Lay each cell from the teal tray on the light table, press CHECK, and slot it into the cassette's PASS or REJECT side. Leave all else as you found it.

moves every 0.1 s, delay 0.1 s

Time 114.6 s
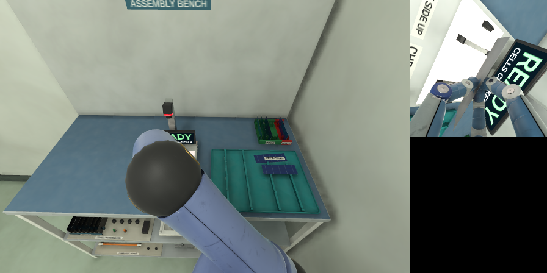C545 R461656381488581557503443582000t500492647i505504647m493504647e484552285 E500546

R499512511499500502500
R500513510
R500509504
R500505501
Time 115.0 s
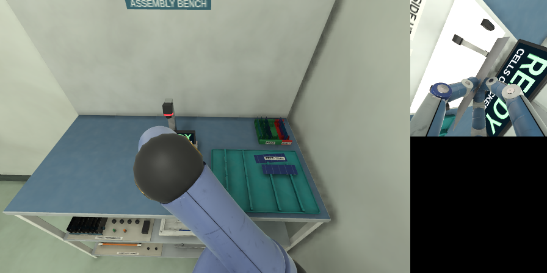C545 R461660384487582556504444582000t500492647i505504647m493504647e485553290 E500546

hold
hold
R501500500
hold
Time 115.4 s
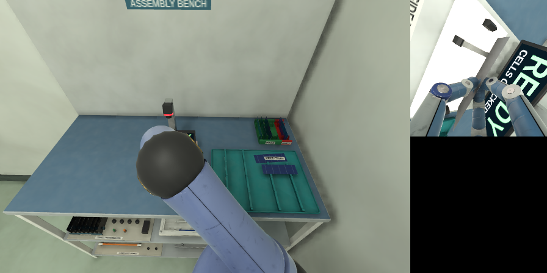C545 R461661384487582556504444582000t500492647i505504647m493504647e485554292 E500546

hold
Rt500505498i494496497m505497497
R500500499t500502499i498499499m502499499
R500501499t500499500i501500500m499500500
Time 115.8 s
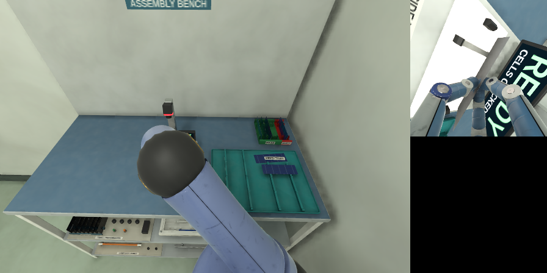C545 R461661384487581556504443582000t500491647i505504647m493504647e486554292 E500546

R500501499t500499500i501501500m499501500
R500501498t500498500i502501500m498501500
R500502498t500498500i502501500
R501504498500500499500t500495499i506503499m496502499
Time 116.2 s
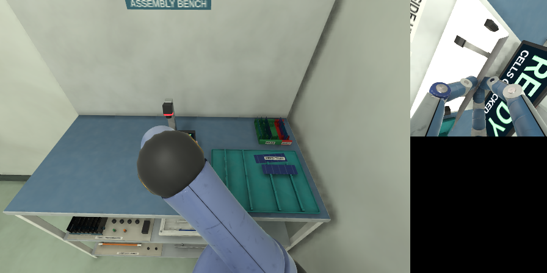C545 R461662384487581556504443582004t500489647i507505647m491505647e485554292 E500546

R502507497501500498500t500490499i510505499m491505499
R501509495t500491500i511505500m491505500
R500510493500500499500t500494500
R500507492i504502500
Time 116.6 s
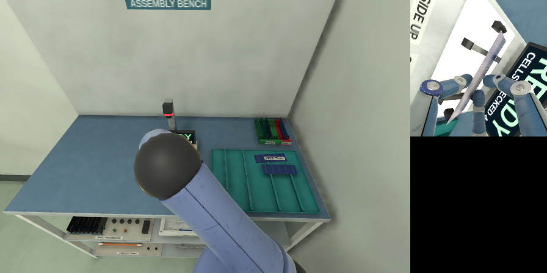C545 R461665382488581557503443582021t500480646i515509646m484509646e484555292 E500546

R500503490
R502497487
R505493485
R514492484500502498500
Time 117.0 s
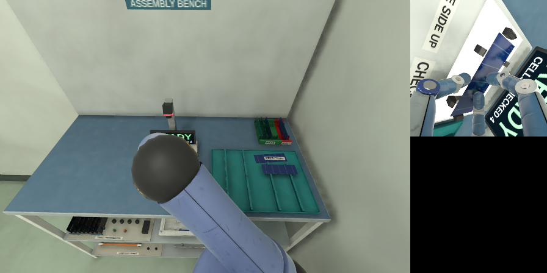C545 R462666378489581557502443582027t500478646i519511646m482511647e484554290 E500546

R524491483500503496500
R531490479500505493500
R534490478500506492500
R526497484500504494500
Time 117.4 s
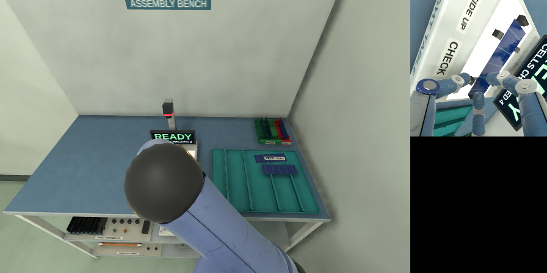C545 R471662370495582557502443582028t500478646i519511646m481511647e484550280 E500546

R519506492
R511513498
R504514499
R500510499
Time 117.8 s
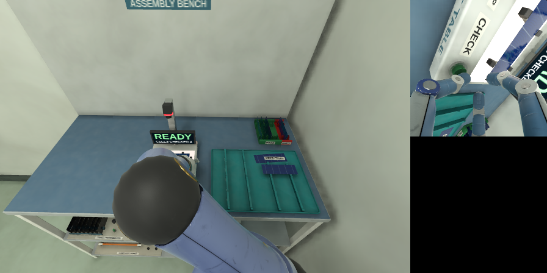C545 R479664365501582557502443582028t500478646i519511646m481511647e484549277 E500546

hold
R499493501t500496502
R495484502t500495502
R479483506t500495502
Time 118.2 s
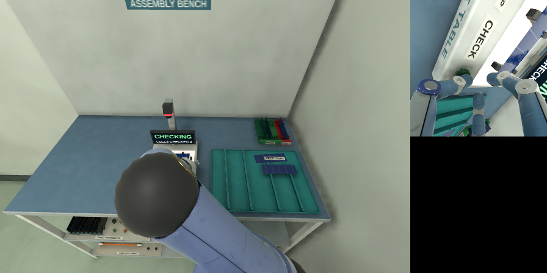C545 R479665365502582557502443582026t500481645i519511646m481511647e483550278 E500546

R464488512t500499500
R459496518t500501500
R465501520
R480501513
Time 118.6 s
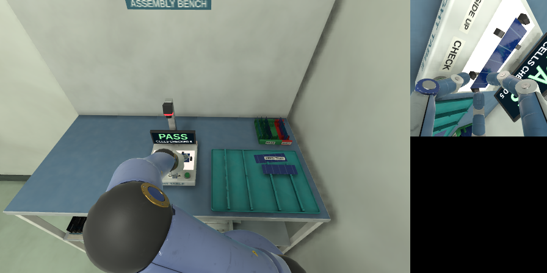C545 R467660370502582557502443582028t500477647i519511646m481511647e474557272 E500546

R493500505
hold
hold
hold
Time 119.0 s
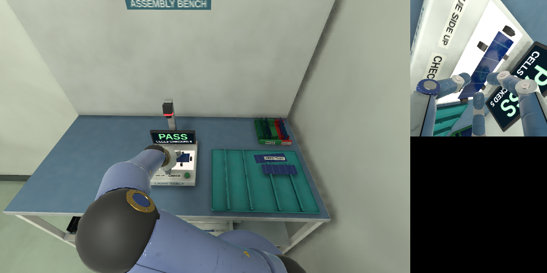C545 R461660374502582557502443582028t500478647i519511646m481511647e470561272 E500546

R497502503500504495500t500497500i502501500m497501500
R492505506500508489500t500496500i504502500m496502500e463550481
R487506507500510485500t500496500i503502500e461564483
R487506508500511484500
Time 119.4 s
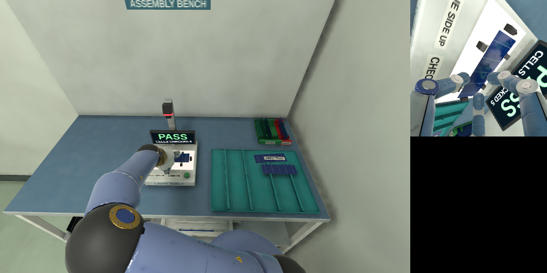C545 R460661375511582556503443582032t500476647i521512646m479512647e463571269 E500546

R489506509500511485500
R491507508500510487500
R496509506500506492500
R500509507
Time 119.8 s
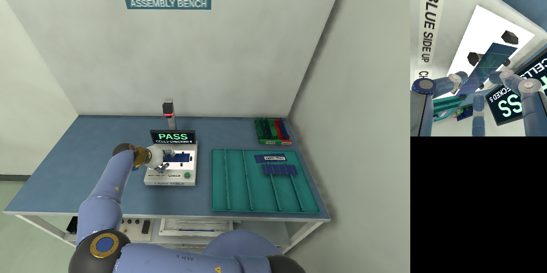C545 R456664378537577552503443582036t500474647i522513647m478513647e454594270 E500546

R501506507
R500502508
R500500508
R500498508
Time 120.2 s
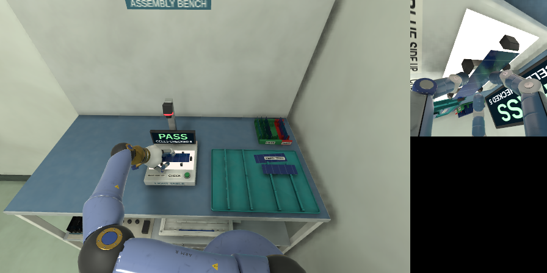C545 R456666381540576551503443582035t500475646i522513647m478513647e453598274 E500546

Rt500497501
Rt500498500
Rt500499500
hold
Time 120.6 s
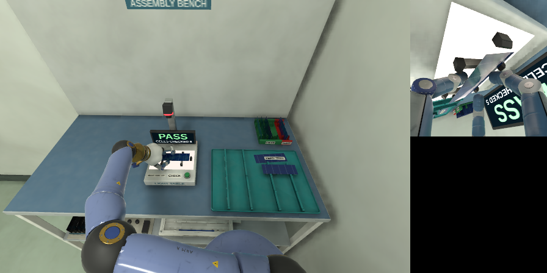C545 R456665383540576551503443582036t500473647i522513647m478513647e453598275 E500546

Rt500503500i498499500m503499500
R500497501t500505500i496498500m505497500
R501494501t500505500i496498500
R501493501t500505500i496498500m505497500
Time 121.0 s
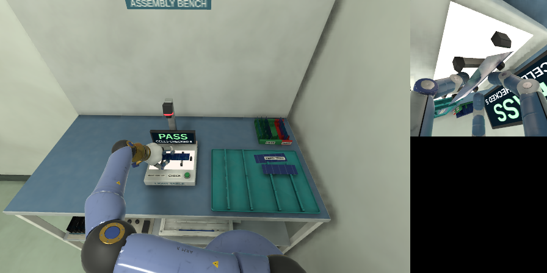C545 R456665383540576551503443582030t500477647i520512647m481511647e453597275 E500546

R501494501t500505500i496497500m505497500
R500495501t500505500i496497500m505497500
R500495501t500505500i496497500m505497500
R500496500t500505500i495498500m505497500
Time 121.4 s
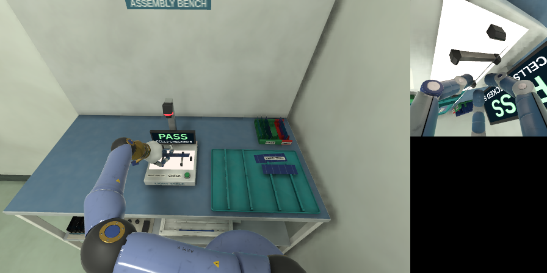C545 R456662384540576551503443582018t500483647i516509647m486508647e454596276 E500546

R500497500t500505500i495498500m505497500
R500497500t500505500i495498500m505497500
R501497501t500505500i495497500m505497500
R501498501t500505500i495497500m505497500
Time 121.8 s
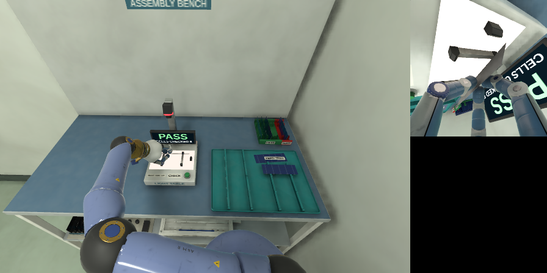C545 R457661384540576551503443582006t500489647i510506647m492505647e454595276 E500546

R500498500t500501500i495497500m502499499
R500498500t500502499i498499499m503498498
Rt500505497i495497496m507495495
Rt500507497i493495495m509494495
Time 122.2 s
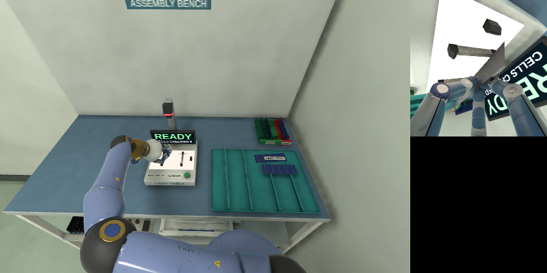C545 R457660384540576551503443582001t500490647i507505647m493504647e454595276 E500546

R500498500
R501491497500499500500t500506497
R504483494500498500500
R514479494498496500500
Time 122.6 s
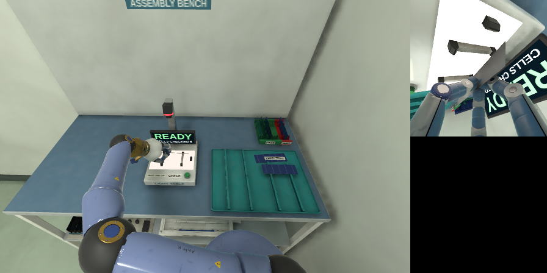C545 R457658383539576551502443582000t500491647i507504646m495503647e454594275 E500546

R525480498497492499500e508472492
R540486506495487499500e514464500
R553492512494483499500
R562496515493481498500
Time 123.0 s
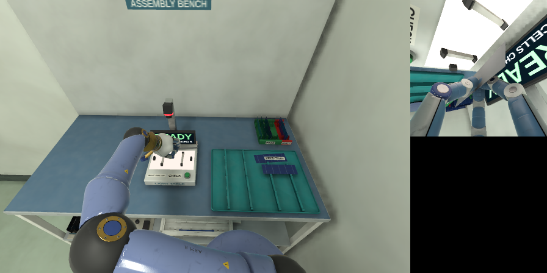C545 R470651384532579553489448585000t500491647i507504646m495503647e458581273 E500546

R565496516493480497500
R565496517493479497500
R565497518492478496500
R565497519493478496500
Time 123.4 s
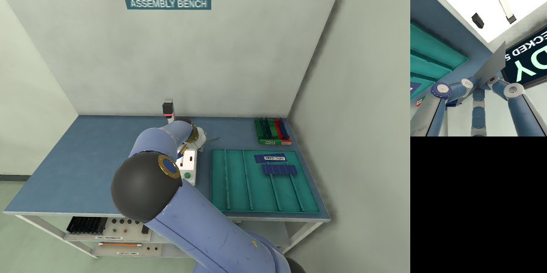C545 R497650390519583552462458582000t500491647i507504646m495503647e477558286 E500546

R565496520494479496500
R565496521494479495500
R564497523495479494500e560493530
R563499525495480494500e554501529
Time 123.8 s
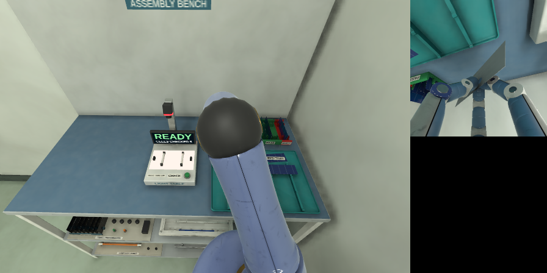C545 R525649399509587548435469569000t500491647i507504646m495503647e507547302 E500546

R563501526496480494500e552507529
R564502529497480494500e550513528
R563503530497480494500e547519528
R561503530498481494500e545523527
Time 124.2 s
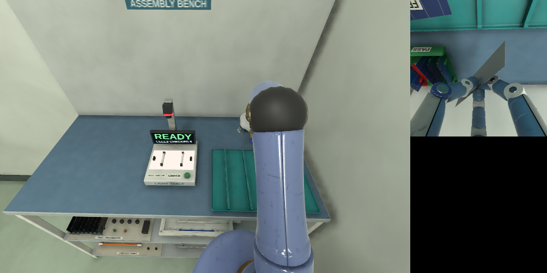C545 R552649410504589545415480548000t500491647i507504646m495503647e529549314 E500546

R559503530499481494500e543527525
R559503531499481494500
R557503530500482493500
R550503525501484494500
